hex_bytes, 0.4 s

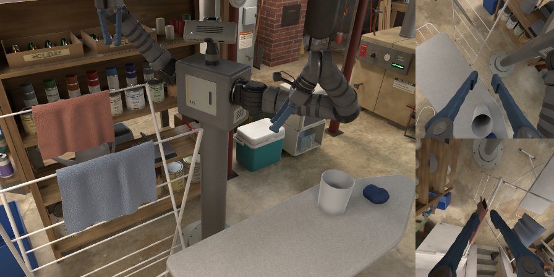R -356 367 1272, -1 99 -15, 89 -6 -45, 28. L 233 581 1021, -42 90 11, 23 -1 97, 35. Camera 1832, 0 53 85, 100 0 0

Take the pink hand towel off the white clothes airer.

800800800800800800C60D8B79C87E75E94C60AB75
